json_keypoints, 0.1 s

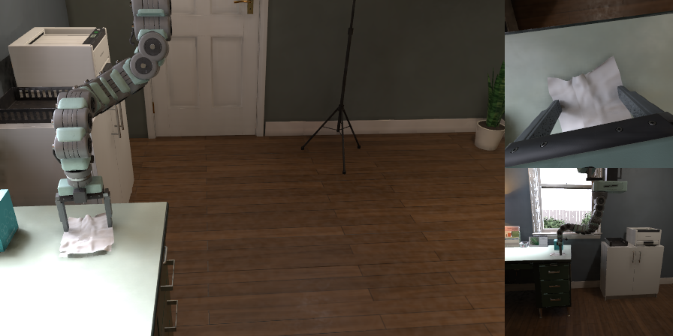R 550 -165 763, 0 0 -100, -16 99 0, 108. Base. Camera 1656 231 1565, -87 6 -49, 5 100 2
{"arm": {"points": [550.0, -165.7, 883.1, 560.0, -228.8, 763.0, 540.2, -102.1, 763.3]}, "base": [0.0, 0.0, 0.000]}

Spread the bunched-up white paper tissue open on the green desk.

{"arm": {"points": [550.2, -166.1, 890.1, 560.0, -228.9, 769.8, 540.2, -102.1, 770.5]}, "base": [-0.1, 0.1, 0.000]}
